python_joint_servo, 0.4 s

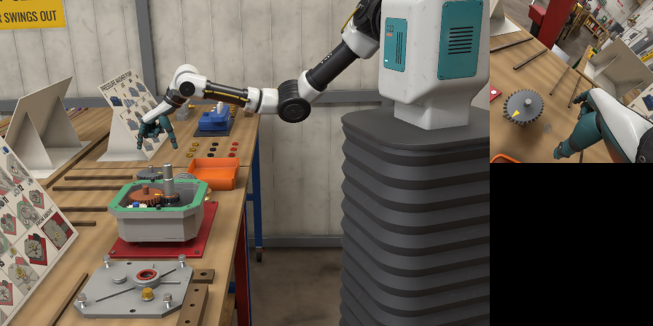R joints 29 33 77 22 -71 12, 555 -505 1001, 0 -1 -100, 94 -34 0, 65, tips 15 -8 124, 15 102 125, 6 44 74, -10 40 66, -22 39 60. Torso joints 462. Base. Camera 680 1000 1442, -24 -91 -32, -96 27 -4
arm.servo_j([0.498, 0.583, 1.337, 0.388, -1.235, 0.212])
arm.gripper.move(0.065)
arm.move_thumb(0.015, -0.008, 0.124)
arm.move_index(0.015, 0.102, 0.125)
arm.move_middle(0.006, 0.044, 0.074)
arm.move_ring(-0.010, 0.040, 0.066)
arm.move_little(-0.022, 0.039, 0.060)
torso.move(0.462)
base.move(0.000, 0.000, 0.000)

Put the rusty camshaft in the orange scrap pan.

arm.servo_j([0.530, 0.547, 1.455, 0.400, -1.360, 0.161])
arm.gripper.move(0.036)
arm.move_thumb(0.015, 0.013, 0.125)
arm.move_index(0.015, 0.079, 0.125)
arm.move_middle(0.006, 0.044, 0.073)
